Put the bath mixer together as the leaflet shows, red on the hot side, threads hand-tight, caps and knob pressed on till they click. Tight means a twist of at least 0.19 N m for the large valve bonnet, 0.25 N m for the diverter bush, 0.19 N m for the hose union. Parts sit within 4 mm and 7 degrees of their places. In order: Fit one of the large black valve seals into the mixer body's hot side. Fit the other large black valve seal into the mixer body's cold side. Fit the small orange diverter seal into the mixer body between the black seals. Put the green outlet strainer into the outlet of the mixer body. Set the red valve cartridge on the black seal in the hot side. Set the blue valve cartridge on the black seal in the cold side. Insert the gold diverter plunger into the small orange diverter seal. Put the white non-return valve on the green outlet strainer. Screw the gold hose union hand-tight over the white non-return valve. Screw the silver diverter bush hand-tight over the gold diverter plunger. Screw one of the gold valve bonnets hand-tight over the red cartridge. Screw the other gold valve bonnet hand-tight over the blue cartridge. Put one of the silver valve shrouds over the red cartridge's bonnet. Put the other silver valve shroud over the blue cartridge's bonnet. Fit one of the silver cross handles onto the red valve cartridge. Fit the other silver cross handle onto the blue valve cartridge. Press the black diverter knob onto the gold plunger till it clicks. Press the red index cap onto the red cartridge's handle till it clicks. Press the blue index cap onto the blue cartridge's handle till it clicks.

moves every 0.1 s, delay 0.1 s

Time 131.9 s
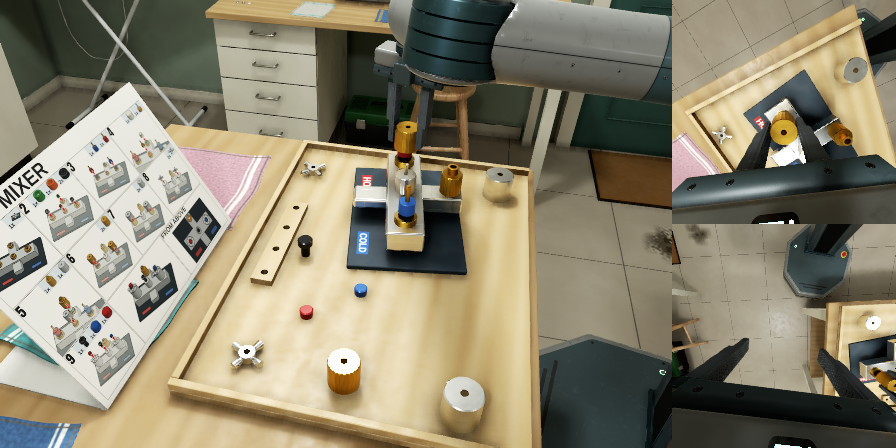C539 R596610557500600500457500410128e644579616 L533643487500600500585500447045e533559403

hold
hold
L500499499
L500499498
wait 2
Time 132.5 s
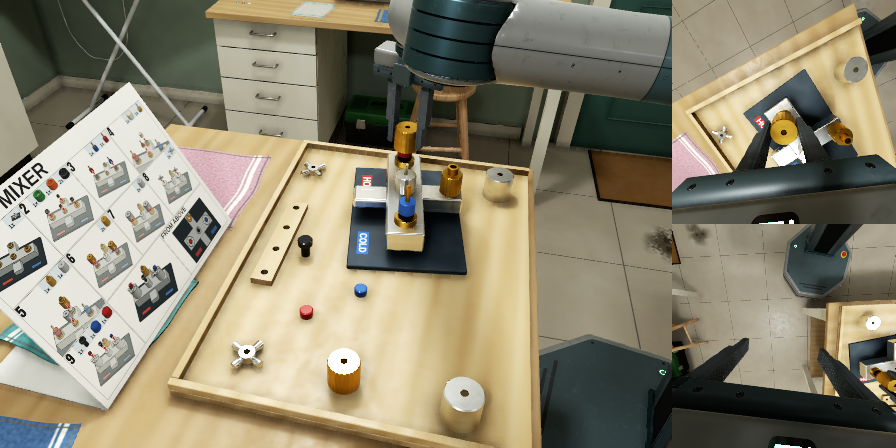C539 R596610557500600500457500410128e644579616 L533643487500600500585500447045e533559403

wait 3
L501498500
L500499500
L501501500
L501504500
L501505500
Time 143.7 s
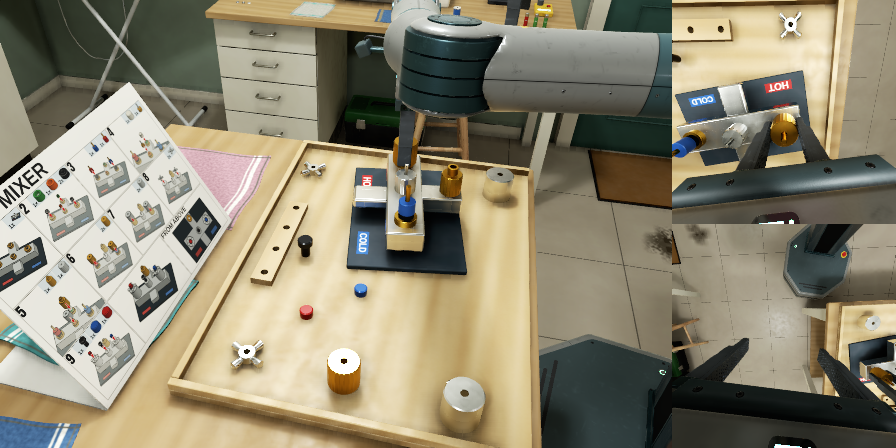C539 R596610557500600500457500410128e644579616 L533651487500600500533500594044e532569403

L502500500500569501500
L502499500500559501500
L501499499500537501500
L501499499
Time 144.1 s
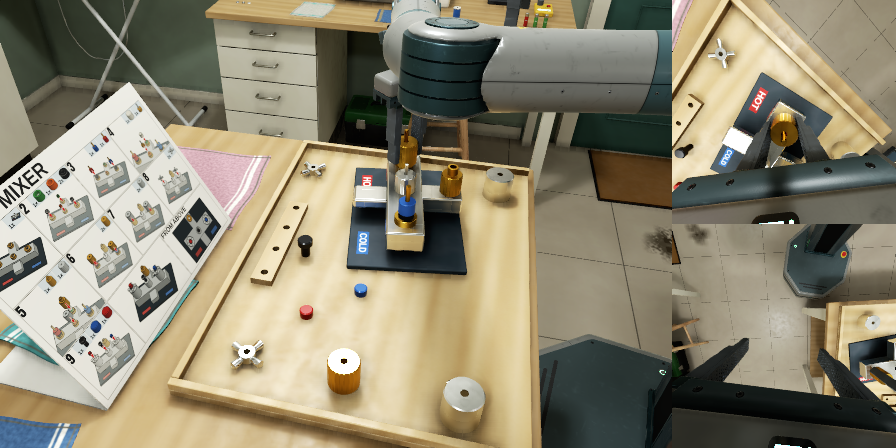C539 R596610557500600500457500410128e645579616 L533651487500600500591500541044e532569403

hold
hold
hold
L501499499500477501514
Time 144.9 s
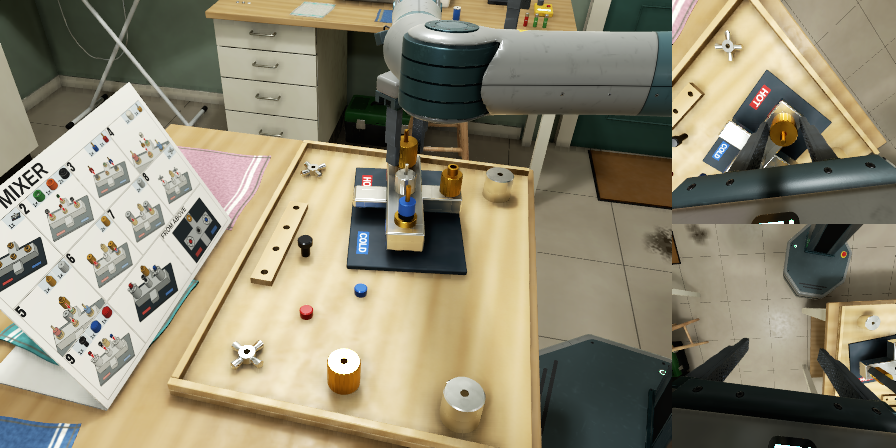C539 R596610557500600500457500410128e645579616 L533651488500600500551500586058e532569404

L501499499500431500500
L501499499500431501500e500498501
L501499499500431501500
L501499499500431500500
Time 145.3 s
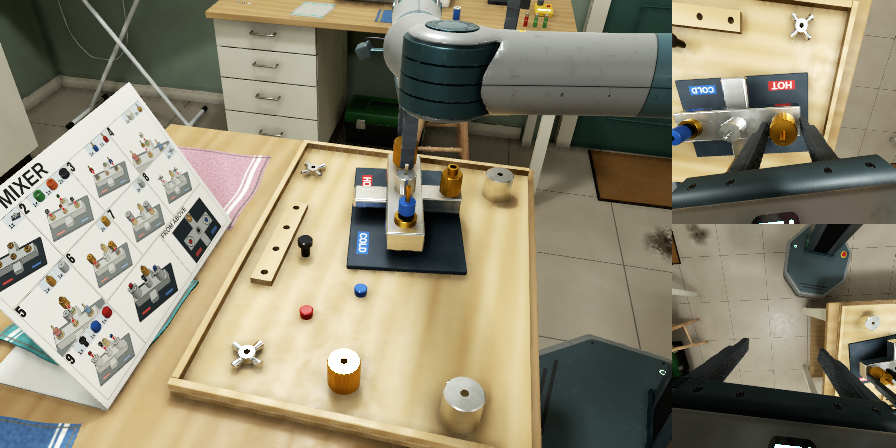C539 R596610557500600500457500410128e644579616 L533651487500600500469500595058e532569403

L501499499500431500500
L500499499500431500500e499500501
L500499499500431500500
L501499499501431500500
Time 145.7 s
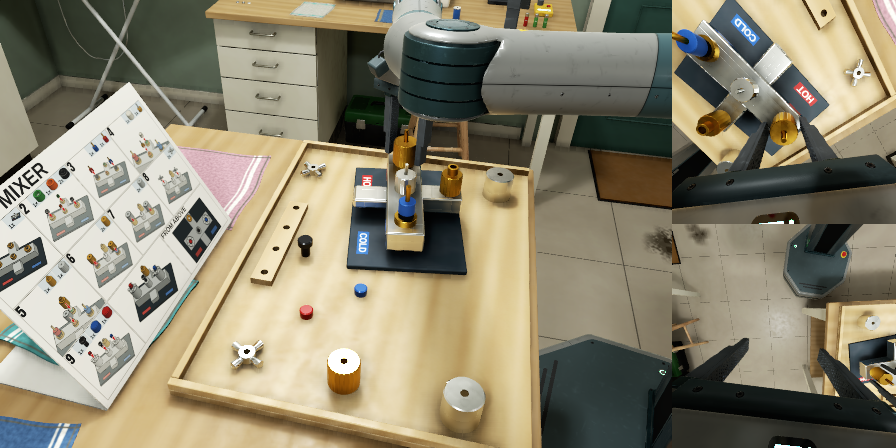C539 R596610557500600500457500410128e645578616 L533650487500600500408500540058e532569403

L502501499500431500500e500500501
L501499499500431500500
L501498500500431500500
L501499499500431500500e500499502
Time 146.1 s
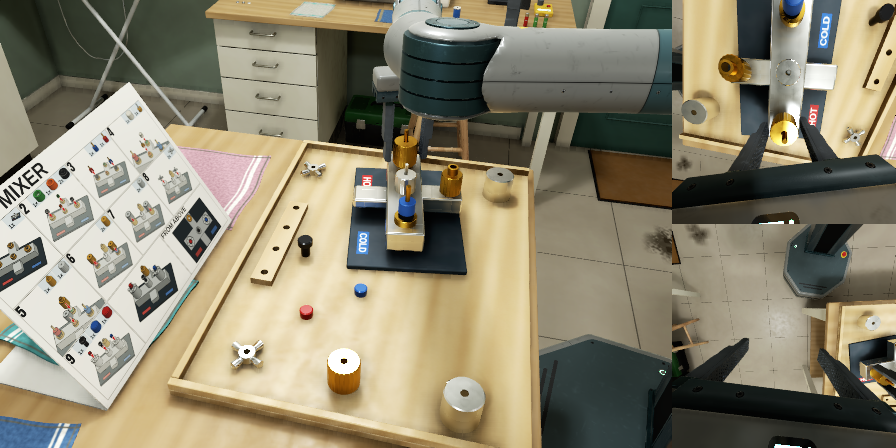C539 R596610557500600500457500410128e645579616 L533651487500600500406500467058e532569403

L501499499500431500500
L501499499500431500500
L501499499500431500500e500500502
L501500499500431500500
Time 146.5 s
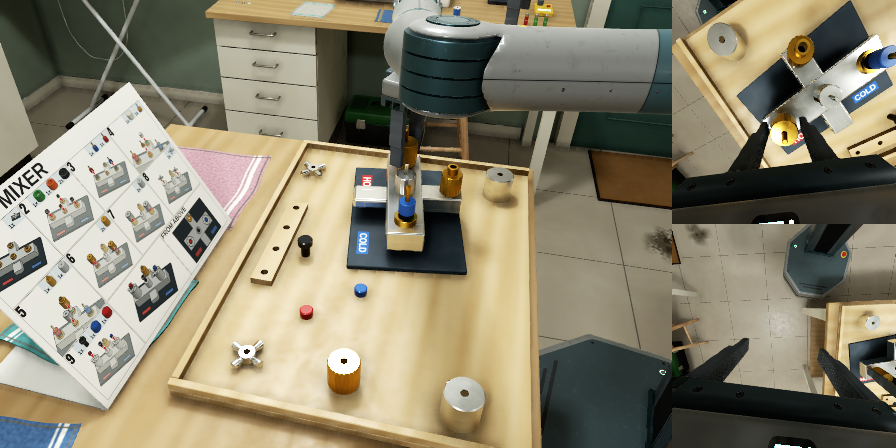C539 R596610557500600500457500410128e645579616 L533651487500600500462500407058e532569404

L501499499501431500500
L501498500501431500500e500498501
L501499500500431500500
L501499500500434500500
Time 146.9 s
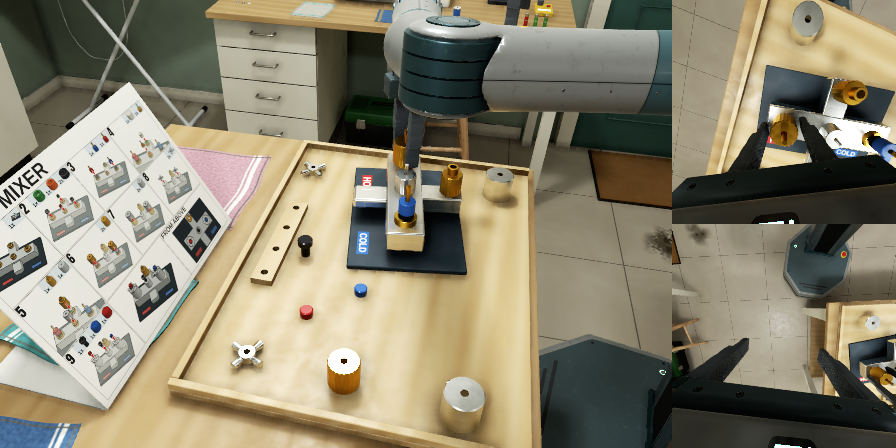C539 R596610557500600500457500410128e645579616 L533651487500600500554500416058e532568403

L501500500500469500500
L500499499500515500479
L500499499500550500500e500500502
L500499499500565500500
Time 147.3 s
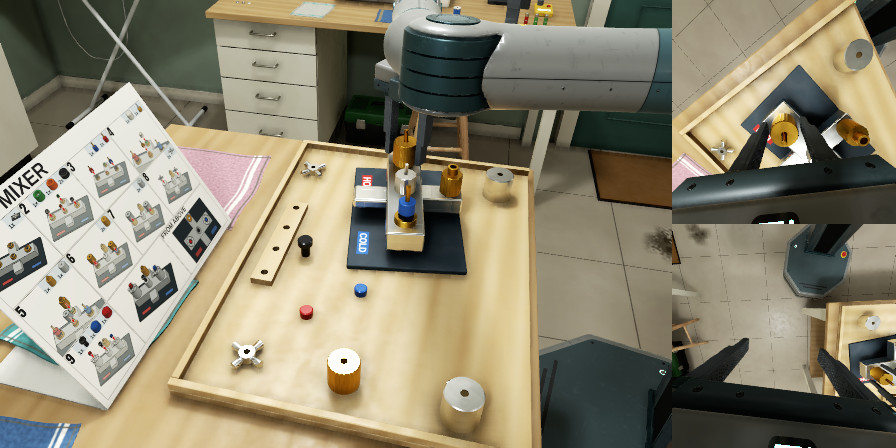C539 R596610557500600500457500410128e645579616 L533651487500600500565500424045e532568404

L500499500500569501500
L500499500500570500500e500501501
L500499500500570500500
L500499500500569500500
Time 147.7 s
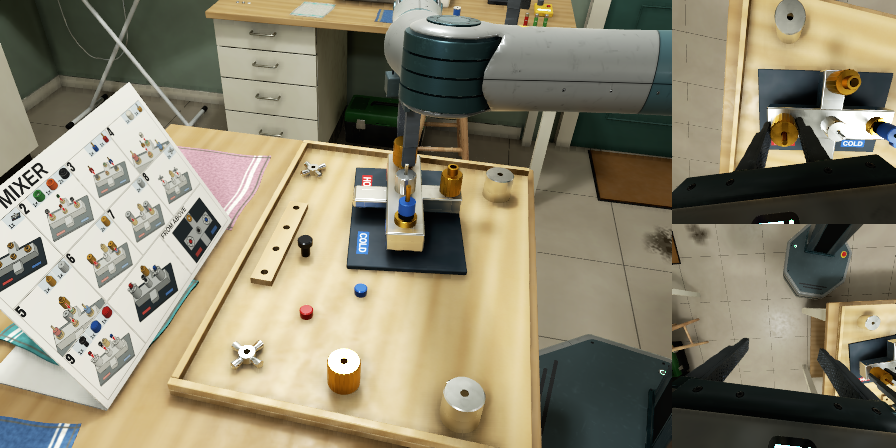C539 R596610557500600500457500410128e644579616 L533651487500600500487500401045e532568404

L501499501500569500500e499502501
L501499501500569500500
L501500501500570500500
L501500501500570500500e500500502
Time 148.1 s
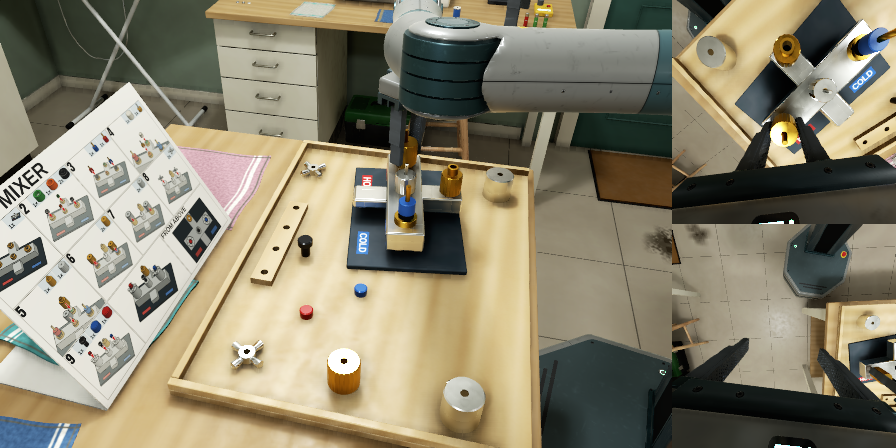C539 R596610557500600500457500410128e645578616 L533651487500600500412500452045e532569403

L500500501500570500500
L500500501500570500500
L500499501500570500500
L501499501500570500500e500500502
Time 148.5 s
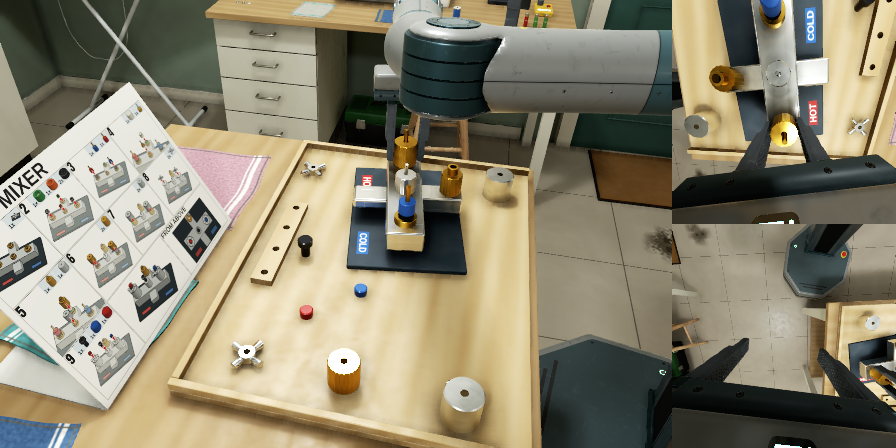C539 R596610557500600500457500410128e645579616 L533651487500600500406500535045e532570403

L501499501500569500500
L501499501500569500500
L502499501500570500500e499501503
L502499501500570500500
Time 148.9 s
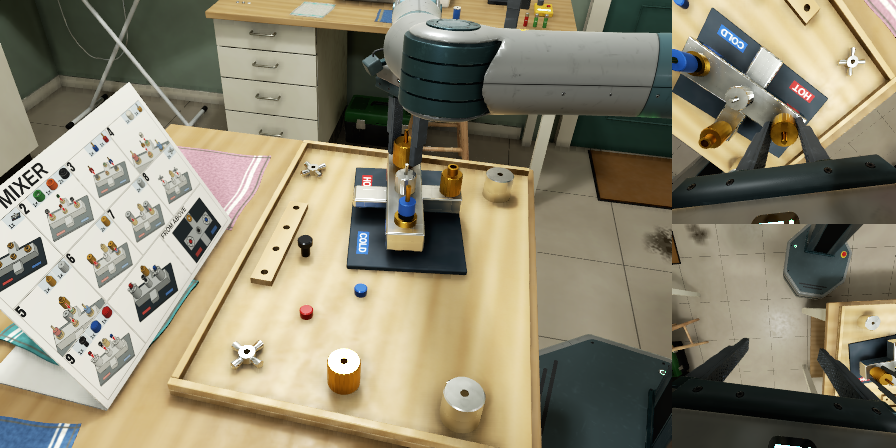C539 R596610557500600500457500410128e645579616 L533651487500600500454500589045e532570403

L501499501500570500500
L501499500500569500500
L501499500500569501500e500502504
L501500500500569501500
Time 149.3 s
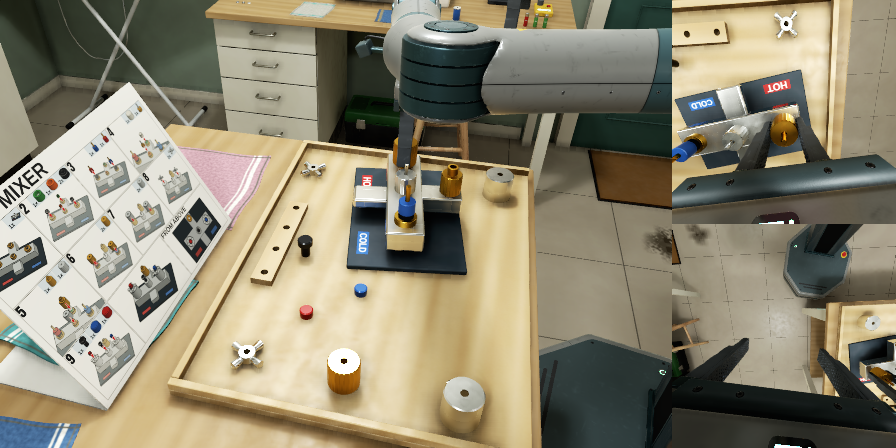C539 R596610557500600500457500410128e645578616 L533651487500600500537500593045e532570403

L501500500500569501500
L501500500500540501500e500498503
L501500499500494501500
L501500499500456501514
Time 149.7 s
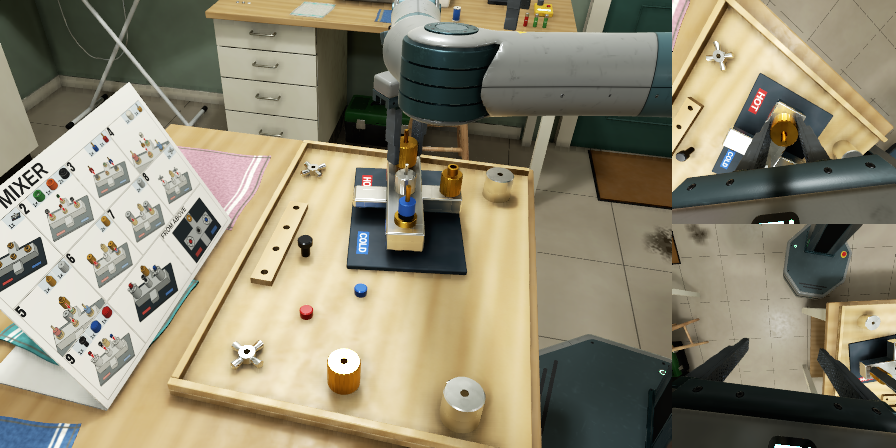C539 R596610557500600500457500410128e645579616 L533651487500600500586500551045e532570403

L501500499500437501512
L501500499500432501500e500501502
L501499499500431500500
L501499500500431500500
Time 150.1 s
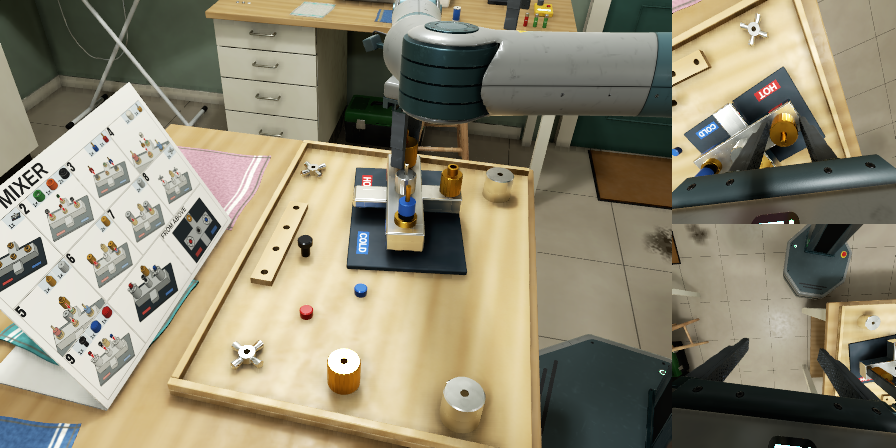C539 R596610557500600500457500410128e645579616 L533652487500600500529500596057e532570403

L501499500500431500500e499499503
L501499500500431500500
L501499500500431500500
L501501499500431500500e500501502
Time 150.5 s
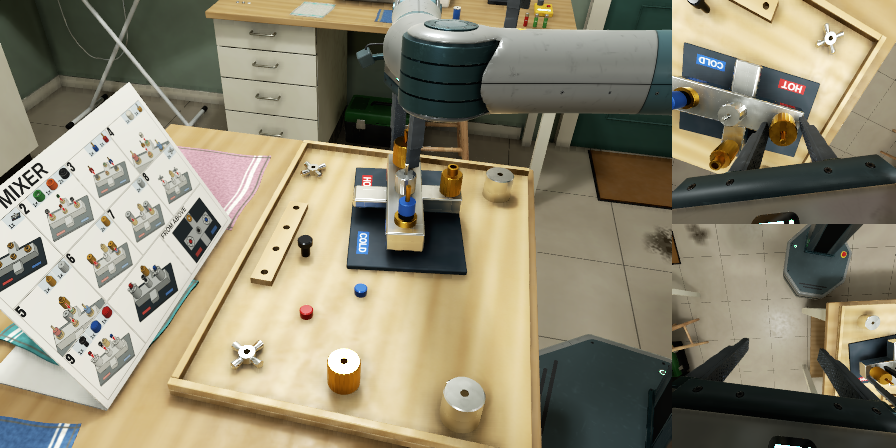C539 R596610557500600500457500410128e645578616 L533651488500600500448500585057e532570403

L501500499500431500500
L501499499500431500500
L501498499500431500500e500499502
L501499498500431500500
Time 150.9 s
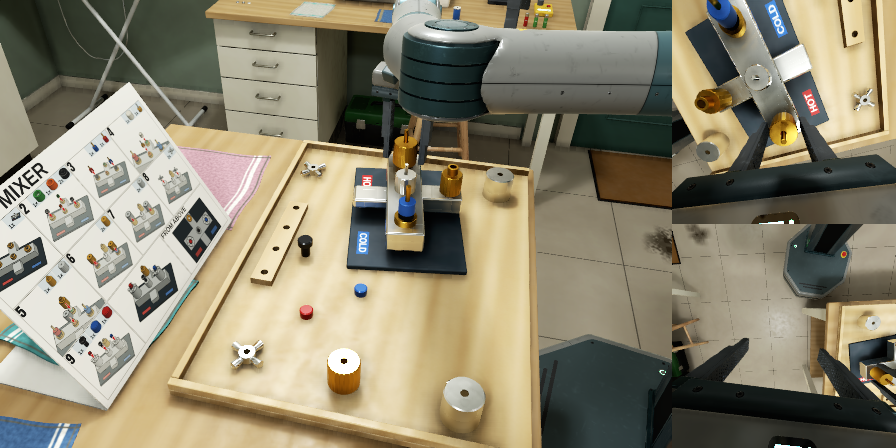C539 R596610557500600500457500410128e645579616 L533652488500600500401500517057e532570403

L501499499500431500500
L501499499500431500500e500500502
L501499499500431500500
L501499499500431500500
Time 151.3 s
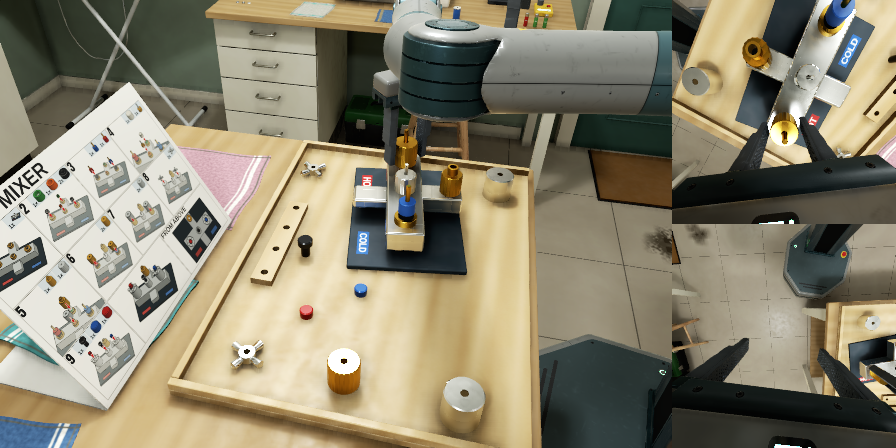C539 R596610557500600500457500410128e645579616 L533652487500600500422500438057e532569404

L501498500500431500500e500498501
L501498500501431500500
L501498500501431500500
L501498499500431500500
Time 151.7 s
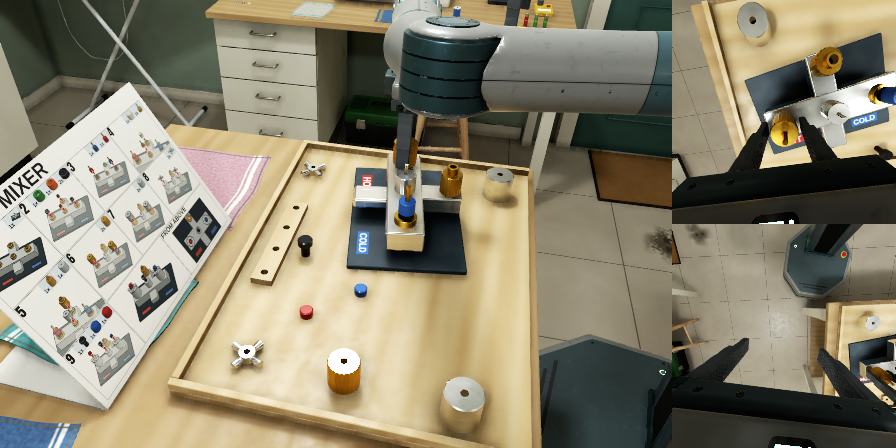C539 R596610557500600500457500410128e645579616 L533651487500600500506500400057e532569403

L500499499500431500500e500499502
L500499499500431500500
L500499499500442500500
L501499499500464500500
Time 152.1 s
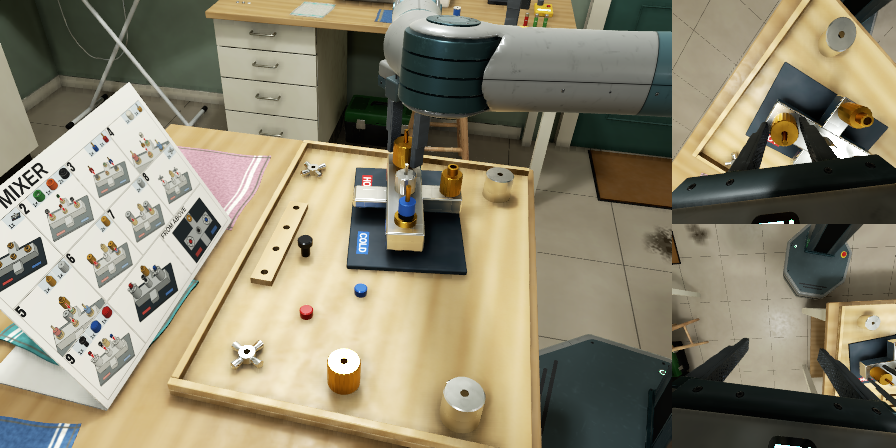C539 R596610557500600500457500410128e644579616 L533651487500600500577500436057e532568404

L501500499
hold
hold
hold
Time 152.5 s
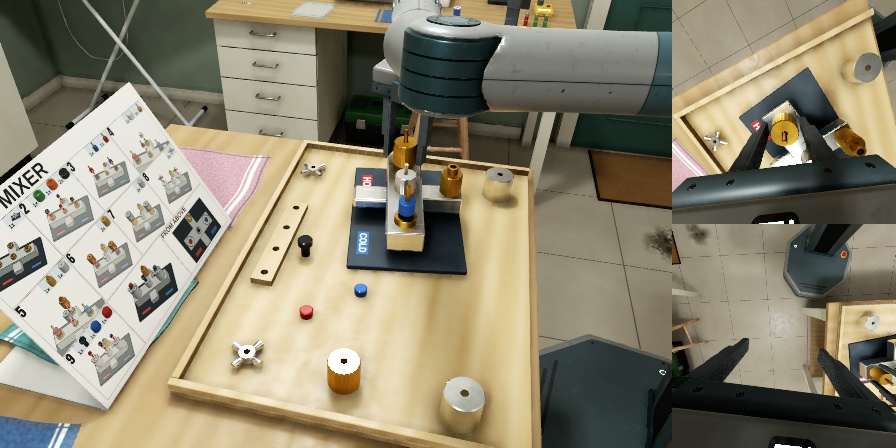C539 R596610557500600500457500410128e644579616 L533651487500600500585500447057e532569404

L501499499500522500479
L501499499500544500500
L501499499500560500500e500501501
L500499500500564500500
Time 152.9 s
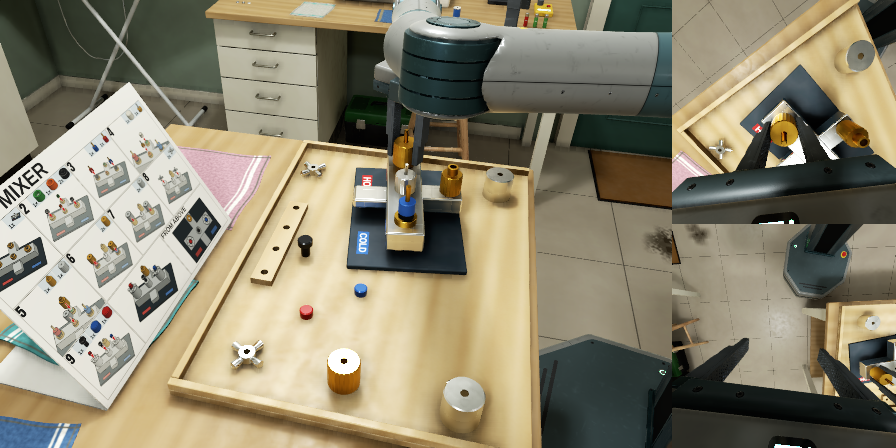C539 R596610557500600500457500410128e644579616 L533651487500600500556500417045e532569403

L500499500500565500500
L501500500500565500500
L500500500500565500500e500501502
L500500500500565500500
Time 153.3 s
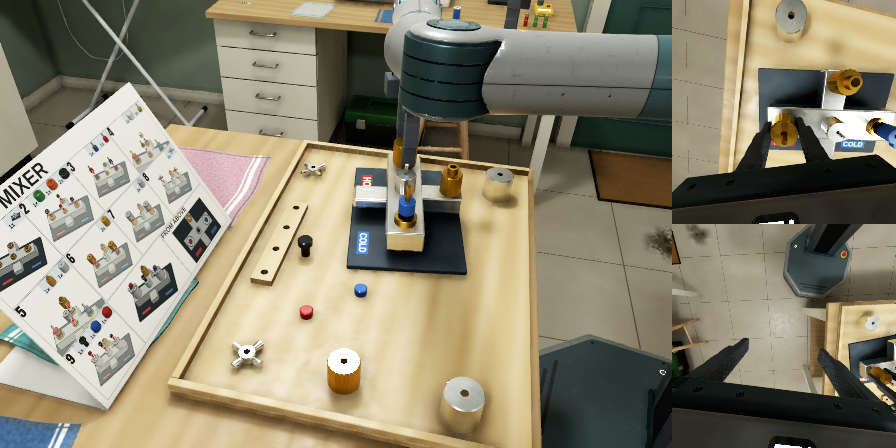C539 R596610557500600500457500410128e644579616 L533651487500600500490500401045e532570403

L500500500500565500500
L500500501500565500500e499502502
L500500501500565500500
L501500501500562500500
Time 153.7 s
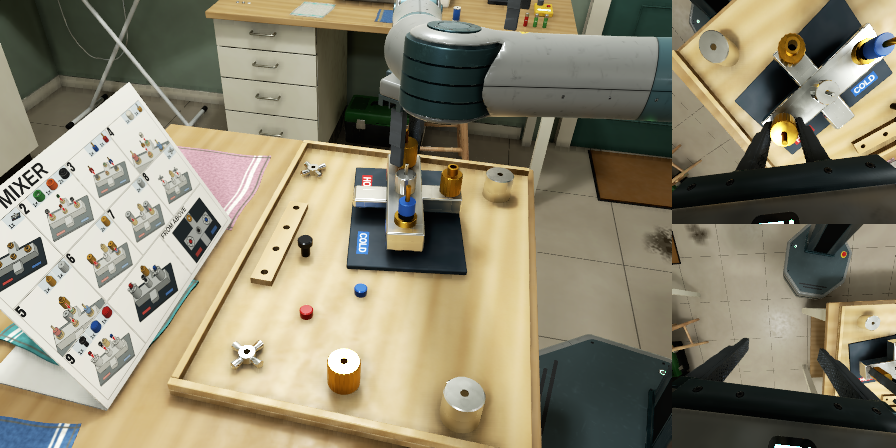C539 R596609557500600500457500410128e645579616 L533652487500600500416500446045e532570403

L501499501500551500500
L501499501500538500500
L501499501500529500500
L501499501500526500500e500499504
